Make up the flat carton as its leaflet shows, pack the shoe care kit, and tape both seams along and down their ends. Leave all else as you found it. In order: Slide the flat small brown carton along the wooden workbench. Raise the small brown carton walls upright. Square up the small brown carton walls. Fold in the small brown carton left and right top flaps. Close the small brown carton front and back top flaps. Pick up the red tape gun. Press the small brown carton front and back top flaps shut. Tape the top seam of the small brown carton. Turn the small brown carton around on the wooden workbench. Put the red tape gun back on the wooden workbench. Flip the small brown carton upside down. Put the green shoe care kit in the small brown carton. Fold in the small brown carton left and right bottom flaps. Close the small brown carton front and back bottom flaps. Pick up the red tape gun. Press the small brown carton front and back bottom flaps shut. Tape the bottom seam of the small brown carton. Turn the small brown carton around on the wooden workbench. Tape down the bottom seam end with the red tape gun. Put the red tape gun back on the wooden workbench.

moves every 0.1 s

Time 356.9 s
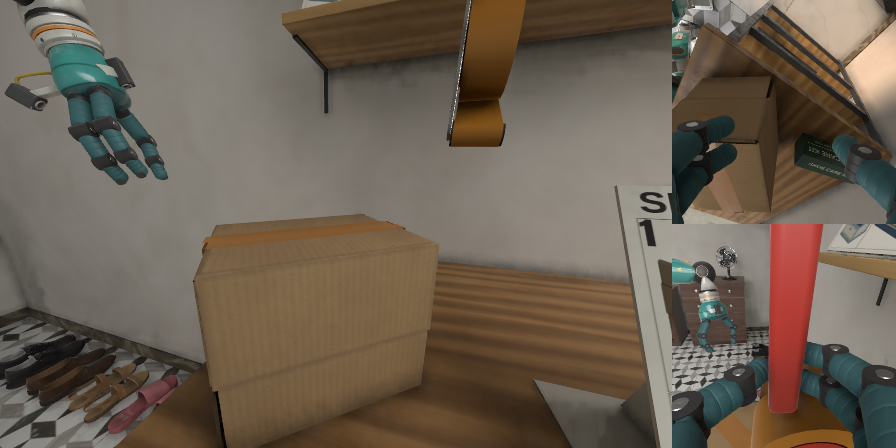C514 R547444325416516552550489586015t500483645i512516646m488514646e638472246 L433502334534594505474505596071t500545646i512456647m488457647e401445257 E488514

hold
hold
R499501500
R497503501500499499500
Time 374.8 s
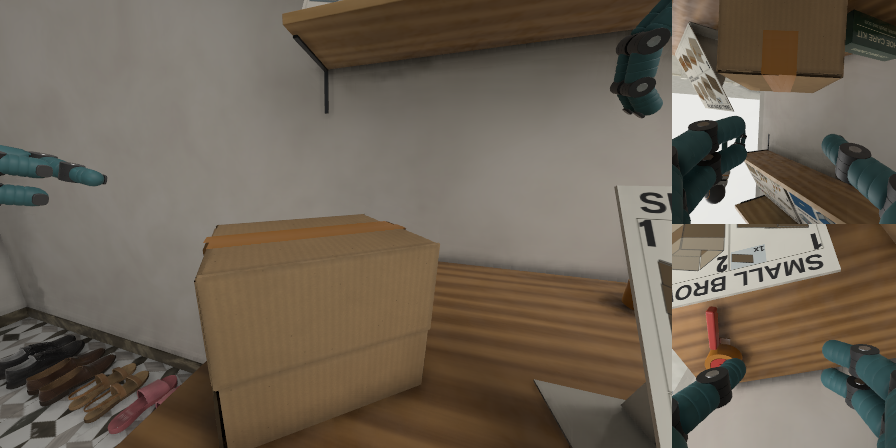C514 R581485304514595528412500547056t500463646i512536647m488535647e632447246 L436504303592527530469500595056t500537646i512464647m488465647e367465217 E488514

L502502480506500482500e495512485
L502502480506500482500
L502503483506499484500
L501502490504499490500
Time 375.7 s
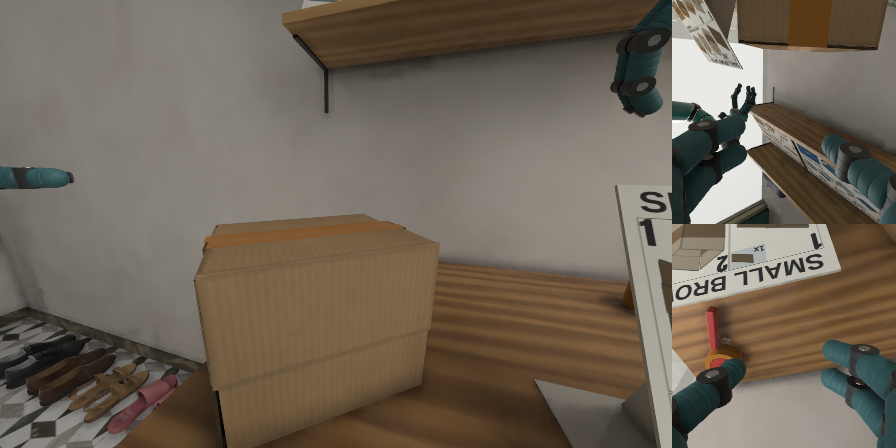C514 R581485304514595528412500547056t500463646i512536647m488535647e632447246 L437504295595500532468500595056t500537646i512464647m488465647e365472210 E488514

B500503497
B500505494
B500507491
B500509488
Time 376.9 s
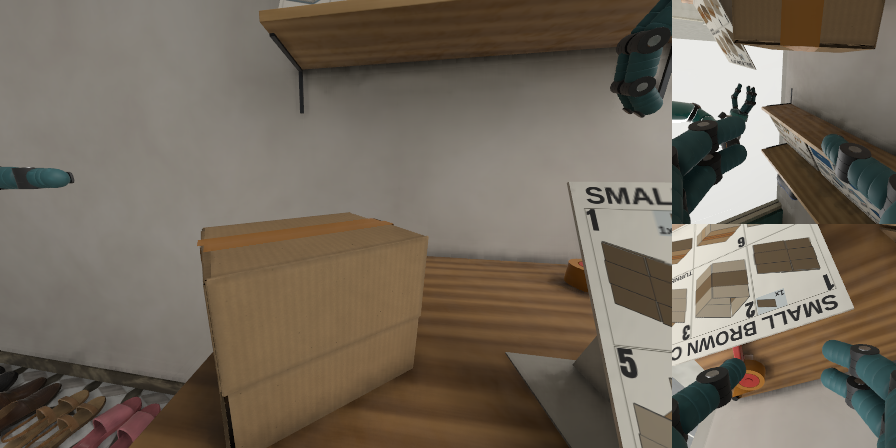C514 R581485304514595528412500547056t500463646i512536647m488535647e633447248 L437504295595500532468500595056t500537646i512464647m488465647e366472209 E488514

B501525468
B501527467
B501528465
B501529463
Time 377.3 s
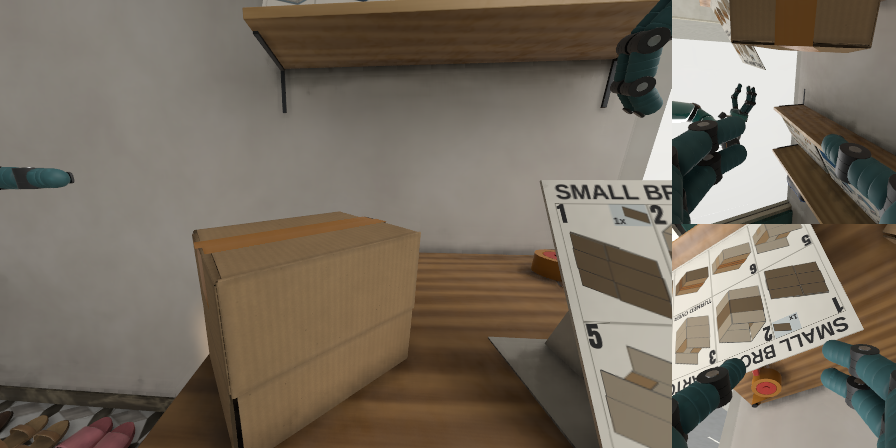C514 R581485304514595528412500547056t500463646i512536647m488535647e633447248 L437504295595500532468500595056t500537646i512464647m488465647e367472209 E488514

B502531460
B502533459
B502534458
B502534457
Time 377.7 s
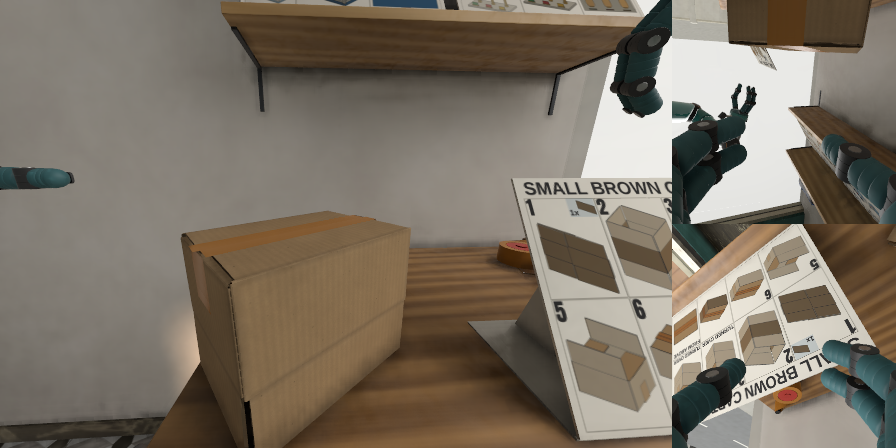C514 R581485304514595528412500547056t500463646i512536647m488535647e632447246 L437504295595500532468500595056t500537646i512464647m488465647e365472211 E488514

B502535455
B502536454
B502537452
B502538451
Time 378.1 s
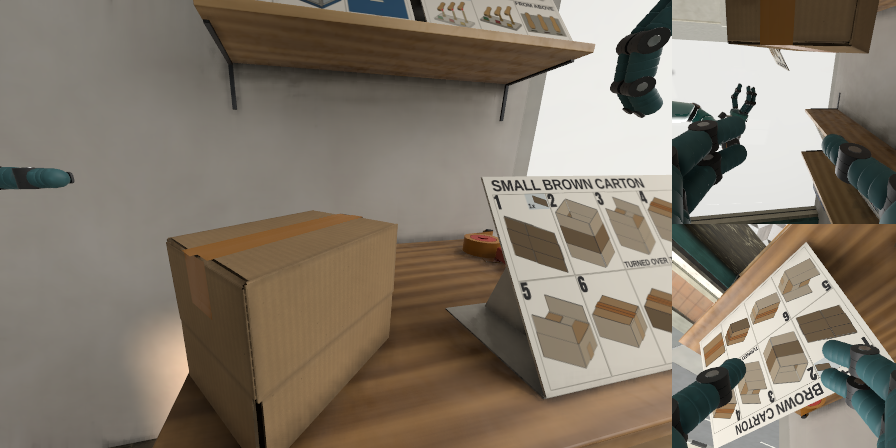C514 R581485304514595528412500547056t500463646i512536647m488535647e633447249 L437504295595500532468500595056t500537646i512464647m488465647e367472208 E488514

B502539451
B502539451
B502539450
B502540449
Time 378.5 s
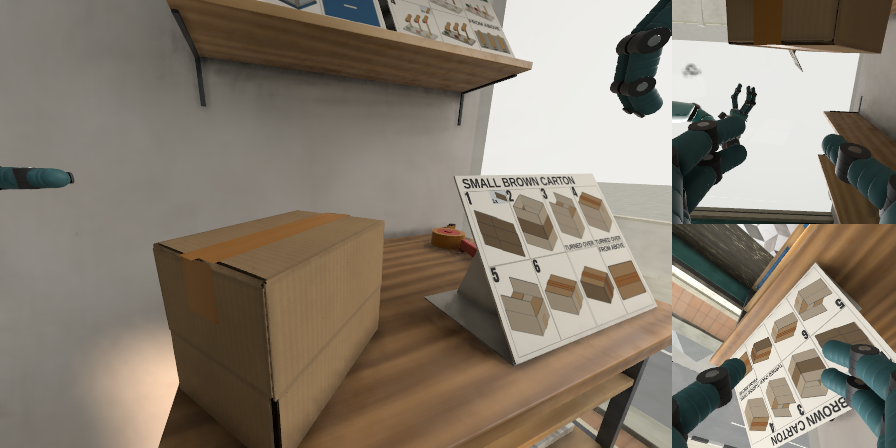C514 R581485304514595528412500547056t500463646i512536647m488535647e634447249 L437504295595500532468500595056t500537646i512464647m488465647e367472208 E488514

B502541449
B502541449
B503541448
B503540448
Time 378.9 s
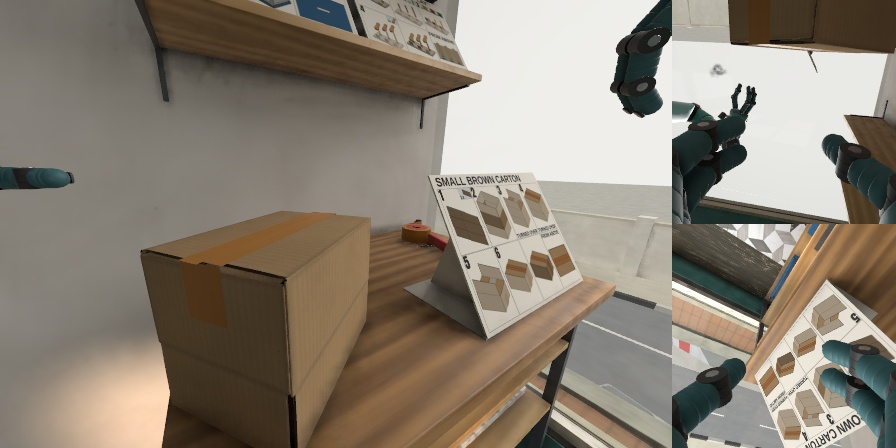C514 R581485304514595528412500547056t500463646i512536647m488535647e634447249 L437504295595500532468500595056t500537646i512464647m488465647e367472208 E488514

B502540449
B502540449
B502540449
B502540450
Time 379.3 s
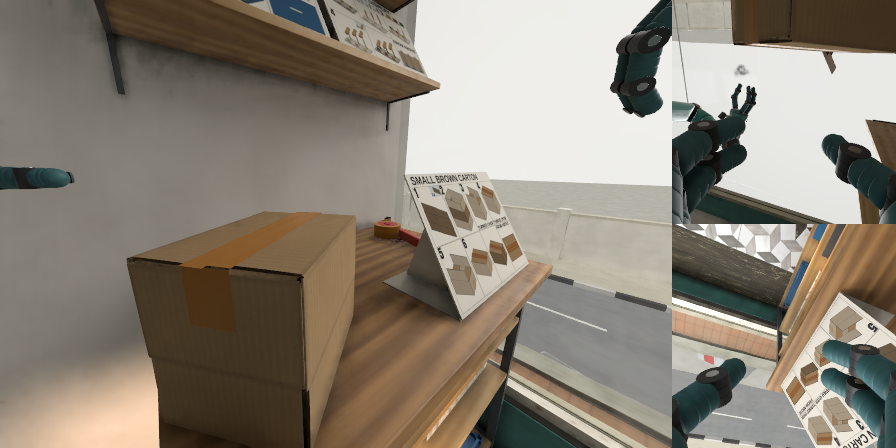C514 R581485304514595528412500547056t500463646i512536647m488535647e634447249 L437504295595500532468500595056t500537646i512464647m488465647e367472208 E488514

B502540451
B502539451
B502537452
B502537453
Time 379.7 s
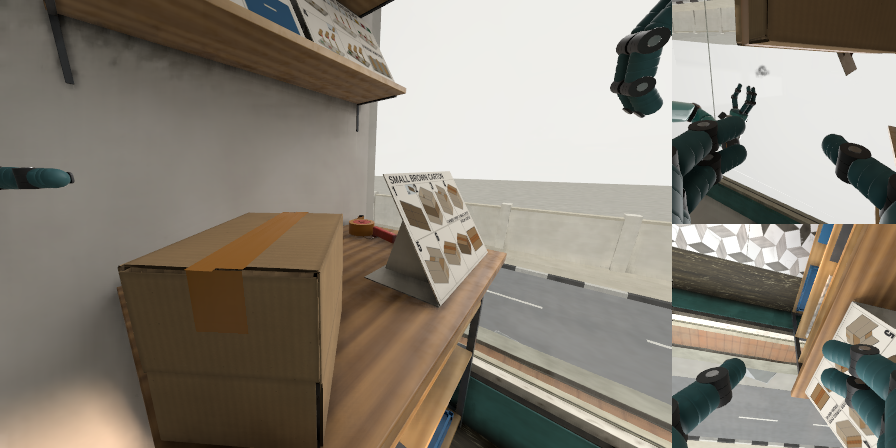C514 R581485304514595528412500547056t500463646i512536647m488535647e634447249 L437504295595500532468500595056t500537646i512464647m488465647e367472209 E488514

B502536454
B502535455
B502534457
B502533459
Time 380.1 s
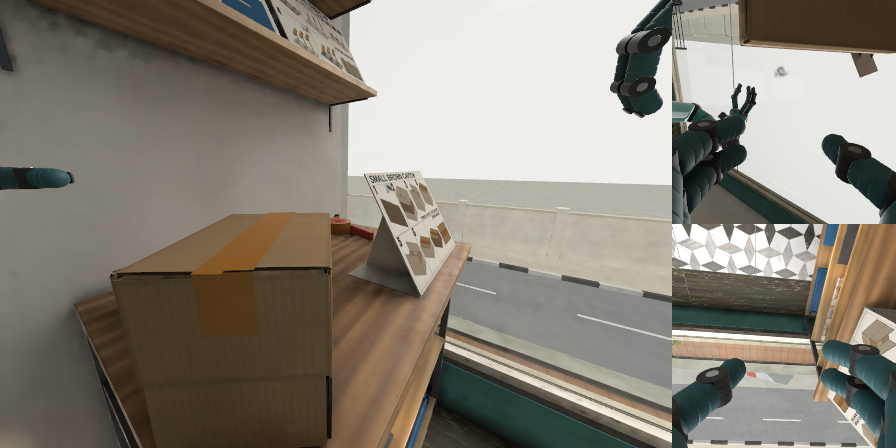C514 R581485304514595528412500547056t500463646i512536647m488535647e633447248 L437504295595500532468500595056t500537646i512464647m488465647e367472209 E488514

B502532460
B501530461
B501529463
B501528465
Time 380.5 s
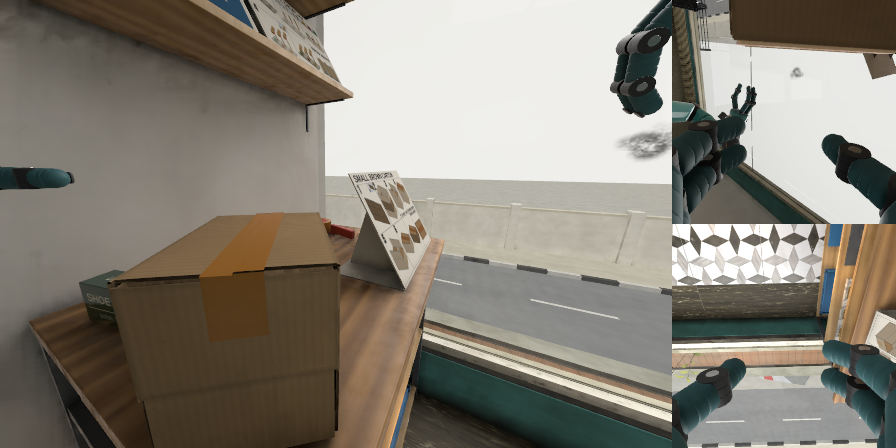C514 R581485304514595528412500547056t500463646i512536647m488535647e633447248 L437504295595500532468500595056t500537646i512464647m488465647e367472209 E488514

B501526467
B501524469
B501523471
B501521474
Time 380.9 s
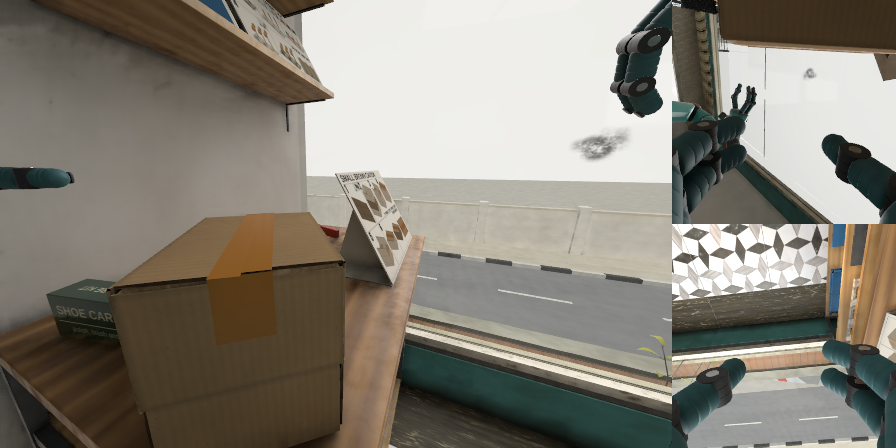C514 R581485304514595528412500547056t500463646i512536647m488535647e633447247 L437504295595500532468500595056t500537646i512464647m488465647e366472209 E488514

B501519476
B500517478
B500516480
B500514482
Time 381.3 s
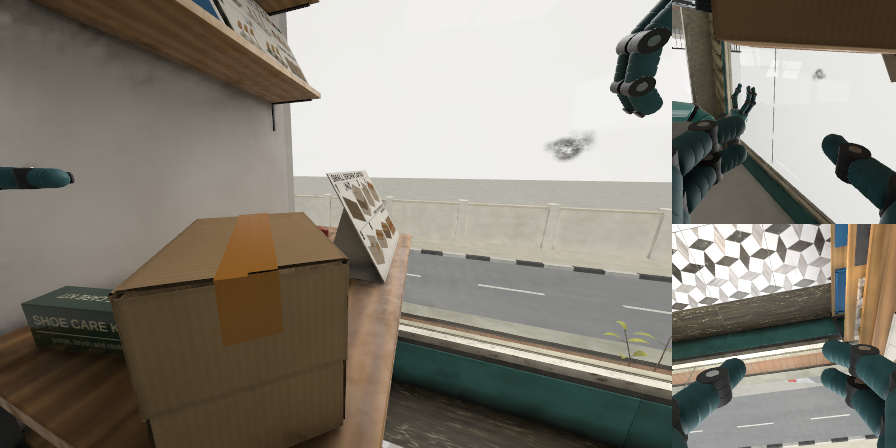C514 R581485304514595528412500547056t500463646i512536647m488535647e633447247 L437504295595500532468500595056t500537646i512464647m488465647e366472210 E488514

B501512485
B501510487
B500508490
B500506492
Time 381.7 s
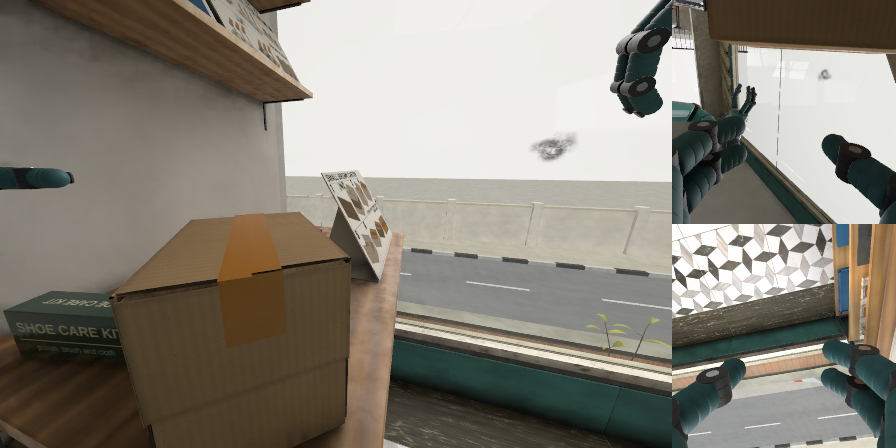C514 R581485304514595528412500547056t500463646i512536647m488535647e633447246 L437504295595500532468500595056t500537646i512464647m488465647e366472210 E488514

B500504495
L500500500
hold
hold
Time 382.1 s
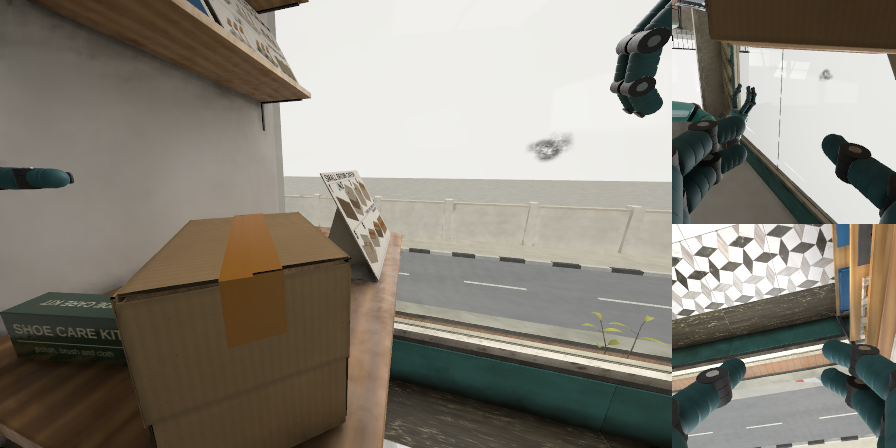C514 R581485304514595528412500547056t500463646i512536647m488535647e632447246 L437504295595500532468500595056t500537646i512464647m488465647e365472210 E488514

hold
hold
hold
E510505
E534517
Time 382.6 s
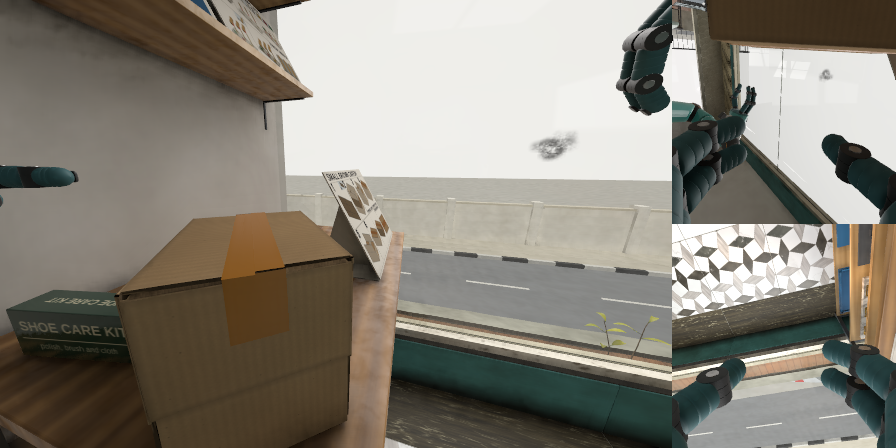C515 R583485302515595527413500549056t500463646i512536647m488535647e633447243 L438504296595500530470500595056t500537646i512464647m488465647e365472213 E489515

E561530
E575537
E567533
hold
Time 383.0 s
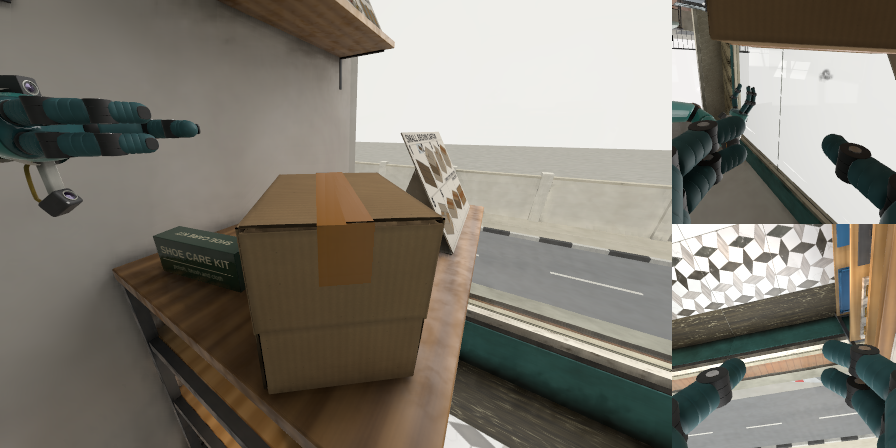C523 R601481276522595522430500571056t500463646i512536647m488535647e632443205 L461500310600500502498500600056t500537646i512464647m488465647e367468251 E506523

hold
hold
hold
hold
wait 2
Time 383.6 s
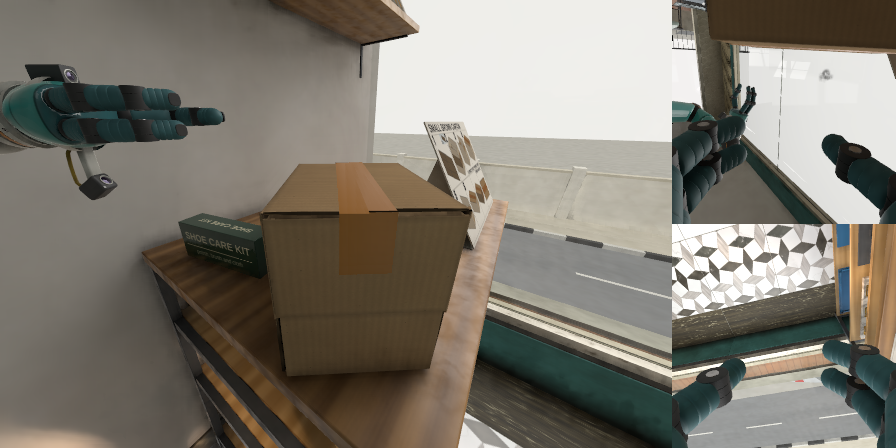C524 R603481272523595521433500574056t500463646i512536647m488535647e631443200 L464500312600500498502500600056t500537646i512464647m488465647e368468257 E508524

R495505505503495505500 L501504501
R489509510505491510500 L502508502
R487510511506489512500 L503510502
R487510511506489513500 L502509502
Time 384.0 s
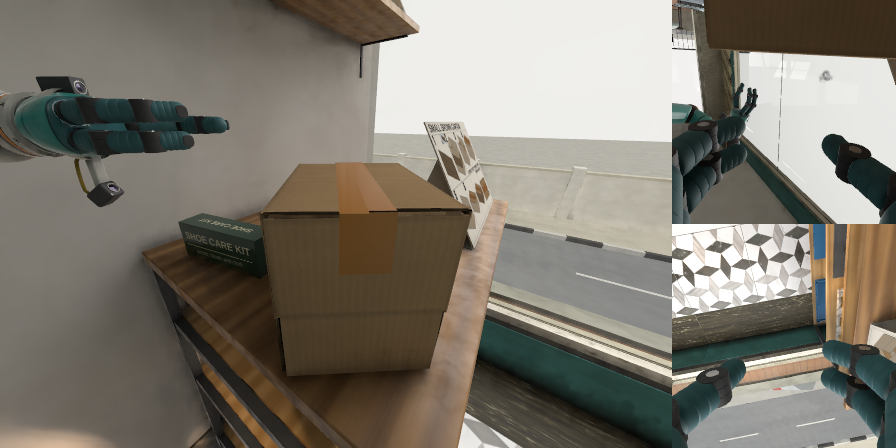C524 R599484275509595529426487566056t500463646i512536647m488535647e631443196 L465502312600500498502500600056t500537646i512464647m488465647e369469258 E508524

R487510511506489513500 L502508502
R488510512507489513500 L503508501
R488510512507489512500 L503509502
R487511512506489512500 L502509503
